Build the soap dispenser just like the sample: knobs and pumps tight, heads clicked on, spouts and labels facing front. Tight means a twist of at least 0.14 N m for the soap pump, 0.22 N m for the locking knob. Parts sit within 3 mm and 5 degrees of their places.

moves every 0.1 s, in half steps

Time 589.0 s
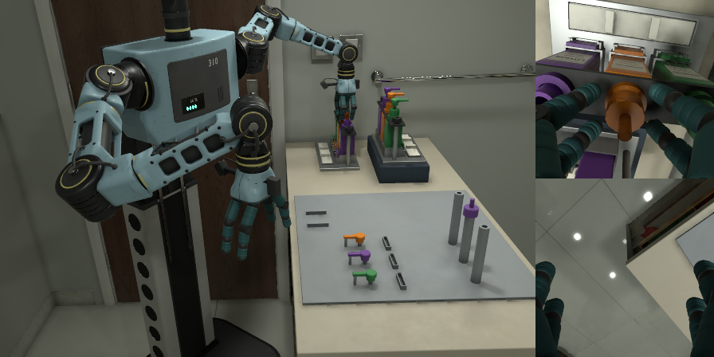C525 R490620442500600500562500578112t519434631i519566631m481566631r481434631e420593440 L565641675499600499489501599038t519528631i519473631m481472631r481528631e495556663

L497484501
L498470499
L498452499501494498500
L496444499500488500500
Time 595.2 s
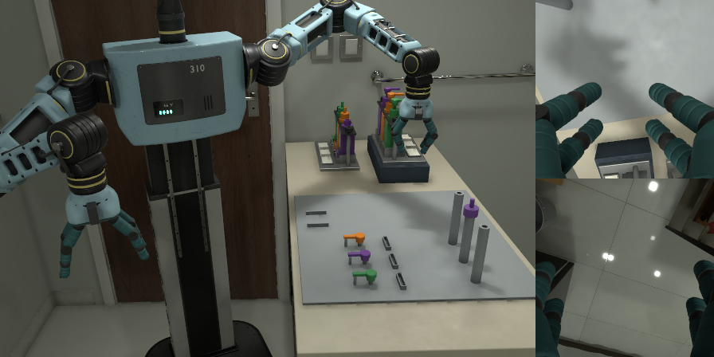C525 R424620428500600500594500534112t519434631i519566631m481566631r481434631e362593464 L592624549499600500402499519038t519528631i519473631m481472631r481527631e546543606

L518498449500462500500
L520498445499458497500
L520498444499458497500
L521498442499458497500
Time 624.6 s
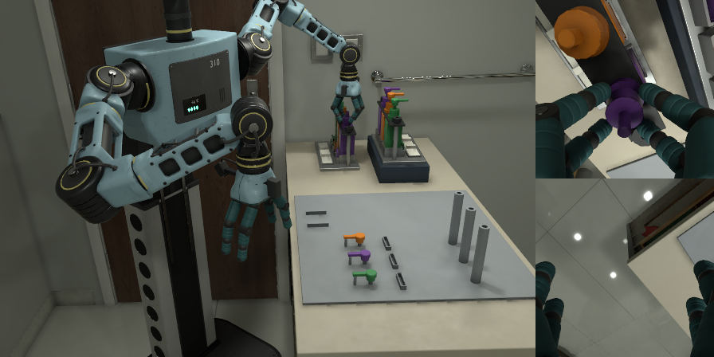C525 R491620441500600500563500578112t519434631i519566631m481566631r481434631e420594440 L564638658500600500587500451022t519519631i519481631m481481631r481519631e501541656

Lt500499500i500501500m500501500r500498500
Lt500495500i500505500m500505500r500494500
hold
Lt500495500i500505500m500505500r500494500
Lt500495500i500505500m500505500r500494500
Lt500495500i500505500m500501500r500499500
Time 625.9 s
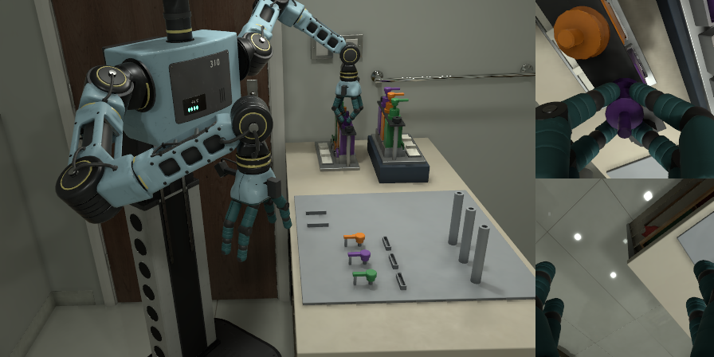C525 R491620441500600500563500578112t519434631i519566631m481566631r481434631e420594440 L564638658500600500587500451007t519511630i519488630m481488631r481512631e501541656

Lt499494498m500511496
Li500511495m500512495
L497498501500504500500
L497498501500522500500t500494497r500487494
L497498501500542500500
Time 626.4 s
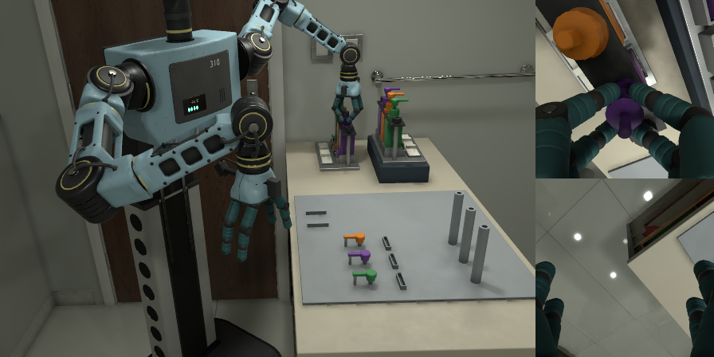C525 R491620441500600500563500578112t519434631i519566631m481566631r481434631e420594440 L564638658500600500586500449006t519511630i519489630m481488631r481511631e501541656

L496498500501566498500i500512495
L496500499501586498500t499494498m500513495r500486494
L496500499501606498500
L498500499500618500500t499493497i500513494m500514494r500485493
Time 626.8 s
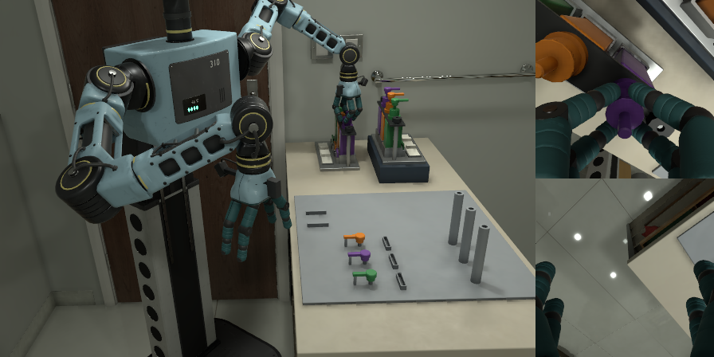C525 R491620441500600500563500578112t519434631i519566631m481566631r481434631e420594440 L564638658500600500553500415005t519510630i519489630m481488630r481511631e500543657

L498500499500624500500i500514494
L497500501500628500500
L497500501500628500500
L497500501500628500500
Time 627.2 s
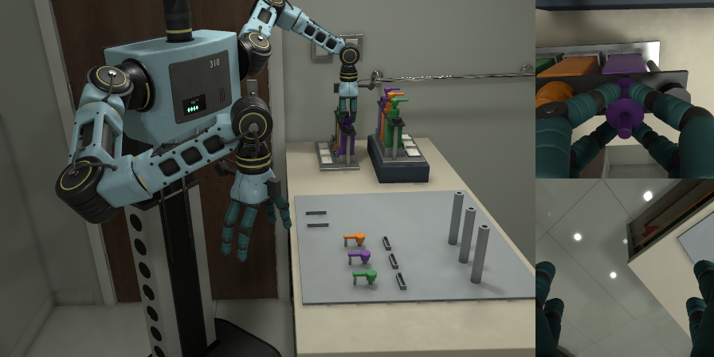C525 R491620441500600500563500578112t519434631i519566631m481566631r481434631e420594440 L565638658500600500483500401005t519510630i519489630m481488630r481511631e498545659

L498500499500628500500
L497500501500628500500
L497500501500628500500
L497500501498628499500
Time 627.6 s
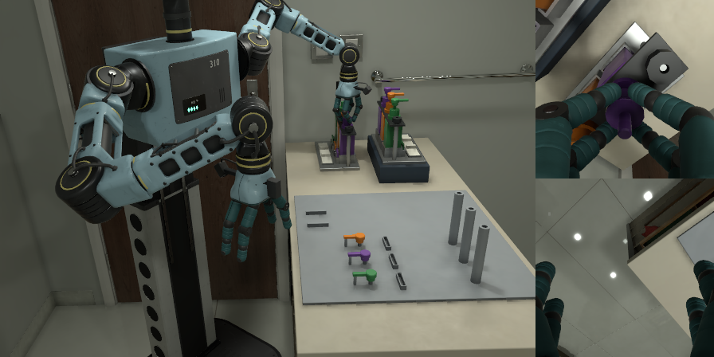C525 R491620441500600500563500578112t519434631i519566631m481566631r481434631e420594440 L565639658500600500420500440005t519510630i519489630m481488630r481511630e497547660

L498500499498628499500
L497500501500628500500
L498500499500628500500
L498500499500628500500
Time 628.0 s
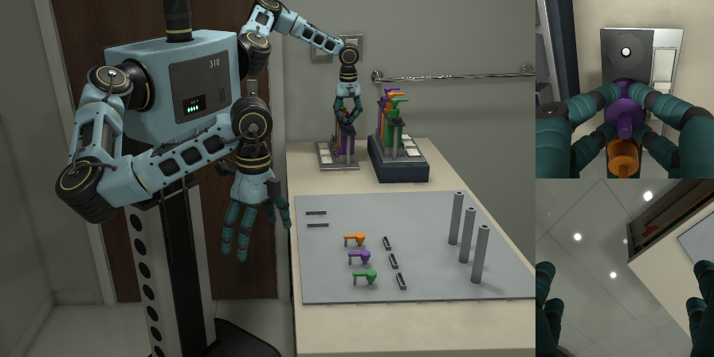C525 R491620441500600500563500578112t519434631i519566631m481566631r481434631e420594440 L565639658500600500400500510005t519510630i519489630m481488630r481511630e496549660

L498500499500628500500
L497500501500628500500
L497500501500628500500
L497500501500628500500
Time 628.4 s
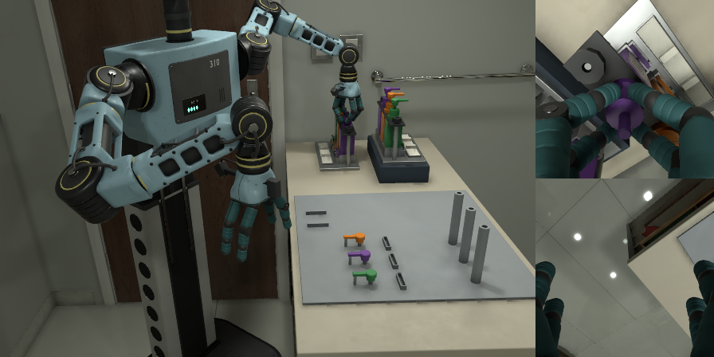C525 R491620441500600500563500578112t519434631i519566631m481566631r481434631e420594440 L565639658500600500434500575005t519510630i519489630m481488630r481511630e495551661

L497500501500628500500
L497500501500628500500
L497498501500630500500
L498500499500630500500
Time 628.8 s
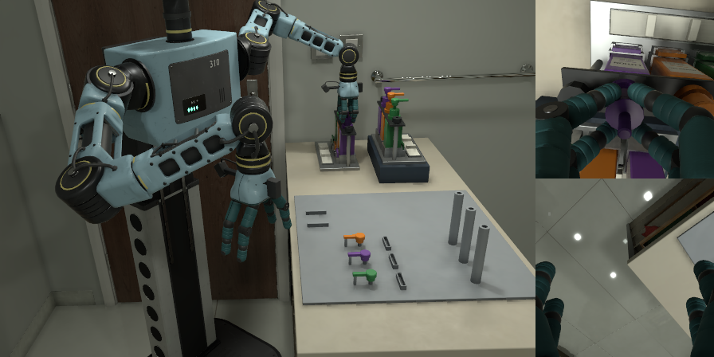C525 R491620441500600500563500578112t519434631i519566631m481566631r481434631e420594440 L564639658500600500503500600005t519510630i519489630m481488630r481511630e494553662

L498500499500628500500
L498500499500628500500
L497500501500628500500
L497500501501624498500
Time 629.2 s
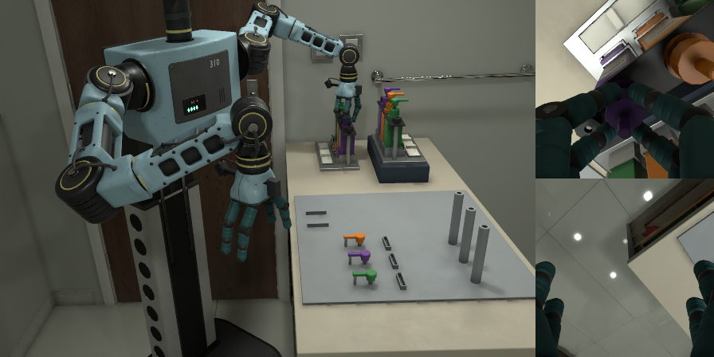C525 R491620441500600500563500578112t519434631i519566631m481566631r481434631e420594440 L564639658499600500564501577004t519510629i519489630m481488630r481511630e494554662

L497500501501604498500
L497500501501578498500
L497500501502546501500
hold
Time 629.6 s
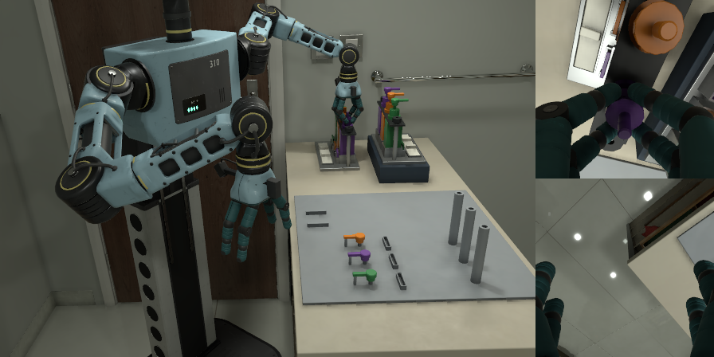C525 R491620441500600500563500578112t519434631i519566631m481566631r481434631e420594440 L564639658500600500595500530004t519510629i519489630m481488630r481511630e494555662

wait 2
Lm500514494
Lt499495498i500511495m500512495r500488495
Lt499501500i500503498m500504498r500496498
Lt499507501i500494500m500495500r500505500
Lt500508502i500492501m500493501r500508501
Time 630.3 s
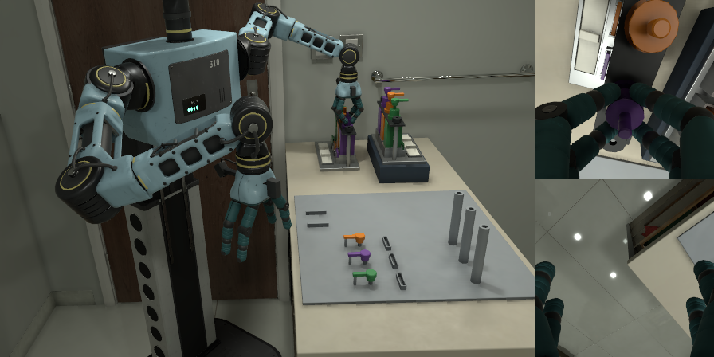C525 R491620441500600500563500578112t519434631i519566631m481566631r481434631e420594440 L564639658499600500597500525008t519512630i519488630m481487630r481512630e494555662

Lt500509502i500491502m500493501r500508501
Lt500506501i500493501m500493501r500507501
L498498499t500502500i500497500m500497500r500503500
Li500500499m500499500
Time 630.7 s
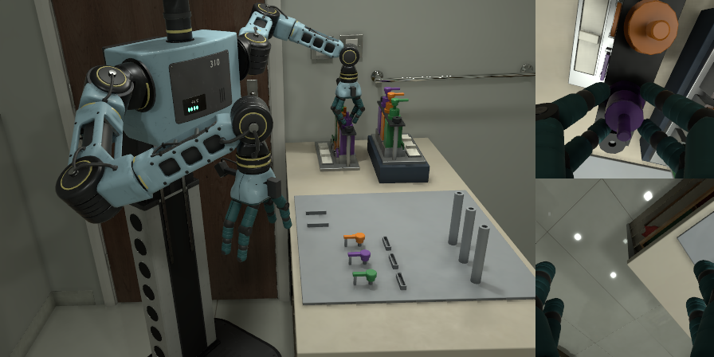C525 R491620441500600500563500578112t519434631i519566631m481566631r481434631e420594440 L564639658499600501597500525025t519520631i519480631m481480631r481520631e494555662

L496496499500490500500t500499500i500501500m500501500r500499500
L498494499500476500500
L497494501498452499500
L497496501501430498500
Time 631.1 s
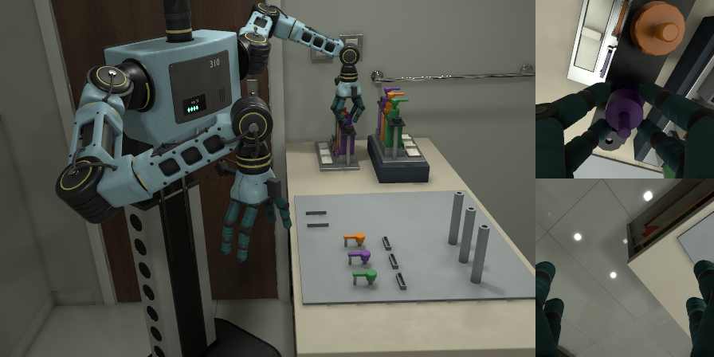C525 R491620441500600500563500578112t519434631i519566631m481566631r481434631e420594440 L564639658499600500593501536023t519520631i519481631m481481631r481519631e494554662

L497498501501414498500
L498498499500404500500
L496498499500390500500
L496498499500378500500
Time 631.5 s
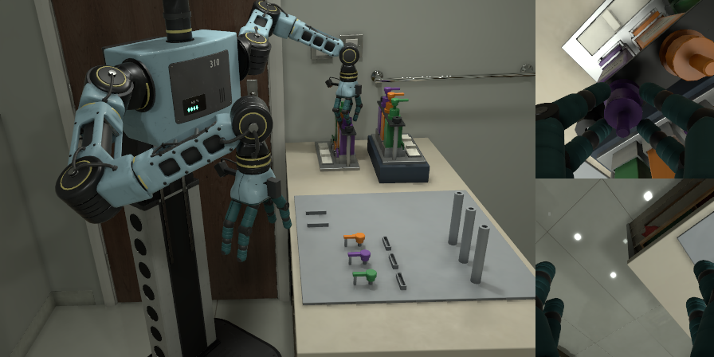C525 R491620441500600500563500578112t519434631i519566631m481566631r481434631e420594440 L564639658500600500561500579023t519520631i519481631m481481631r481519631e495553661

L496498499500368500500e503492499
L497498501500362500500e503494497
L498498499500360500500
L498500499500360500500
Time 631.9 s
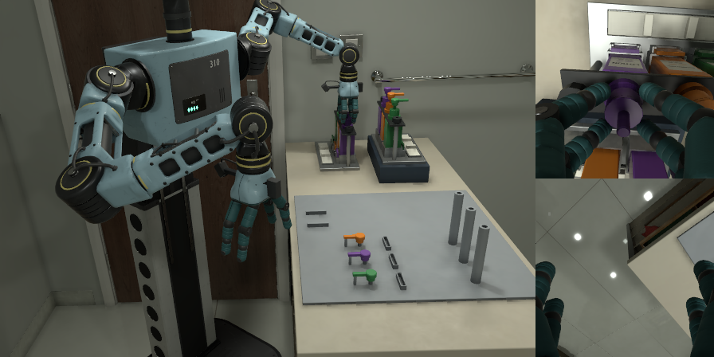C525 R491620441500600500563500578112t519434631i519566631m481566631r481434631e420594440 L564639658499600500487500599023t519520631i519481631m481481631r481519631e495551661

L498498499500360500500
L498498499500360500500
L496498499501360498500
L496498500501360498500
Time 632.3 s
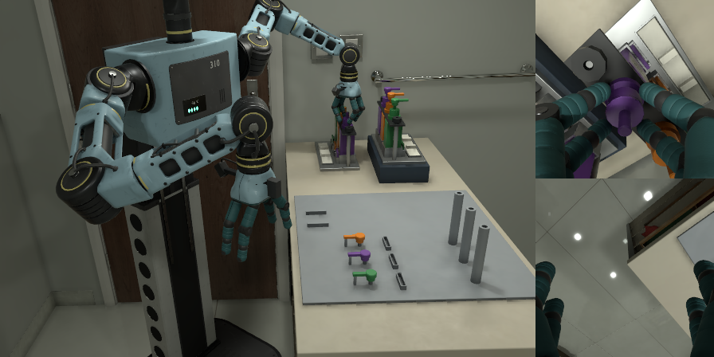C525 R491620441500600500563500578112t519434631i519566631m481566631r481434631e420594440 L565639658499600500425499566023t519520631i519481631m481481631r481519631e497548660

L496498500501360498500
L496498500498360499500e506488496
L498498499498360499500e508488497
L498500499500360500500e509488495
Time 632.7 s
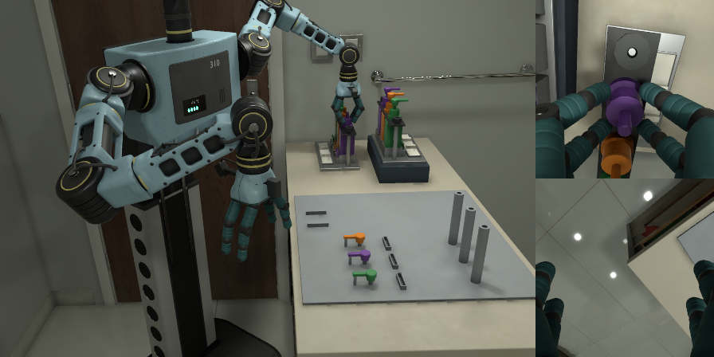C525 R491620441500600500563500578112t519434631i519566631m481566631r481434631e420594440 L565638658500600500401500490023t519520631i519481631m481481631r481519631e498546659

L498500499500360500500
L498500499500360500500
L498498499501360498500
L497498501500360500500
